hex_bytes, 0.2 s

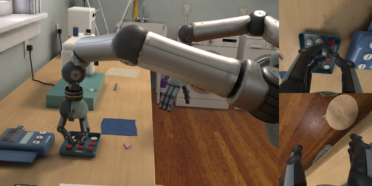R 193 482 1386, 0 100 0, -72 0 -69, 126, tips 0 -75 145, 23 74 147, 0 74 147, -23 74 147. L -187 513 1047, 1 100 1, -100 1 -1, 11, tips 0 13 144, 23 -6 146, 0 -16 147, -23 -4 146. Camera 556, 2 30 95, 100 -7 0

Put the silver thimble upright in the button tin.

8008008008008008000008008008008008008008008008008008008007F1815877800800800FFF800800800800800800800800800800800800
